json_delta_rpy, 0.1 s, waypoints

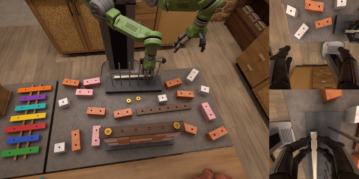R 414 183 62, 10 -2 -100, 100 0 10, 11, tips 18 -14 145, 18 14 145, -18 14 146, -18 -14 146. L 349 399 218, 0 0 -100, 0 -100 0, 126, tips 18 74 147, 18 -74 147, -18 -74 147, -18 74 147. Base. Camera 899 64 782, -48 5 -88, 5 100 2

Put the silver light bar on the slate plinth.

{"right": {"position": {"x": 0.5, "y": -0.4, "z": -8.7}, "rotation": {"roll": -0.2, "pitch": 0.0, "yaw": 0.0}, "grip": 0.01, "thumb": {"thumb_x": 0.0, "thumb_y": 25.2, "thumb_z": -14.5}, "index": {"index_x": 0.0, "index_y": -37.7, "index_z": -23.5}, "middle": {"middle_x": 0.0, "middle_y": -37.3, "middle_z": -22.7}, "ring": {"ring_x": 0.0, "ring_y": 38.3, "ring_z": -24.5}}, "left": {"position": {"x": 0.3, "y": 0.0, "z": -0.1}, "rotation": {"roll": 0.1, "pitch": -0.1, "yaw": 0.0}}, "base": {"forward": -0.3, "left": -0.4, "turn_left": 0.0}}
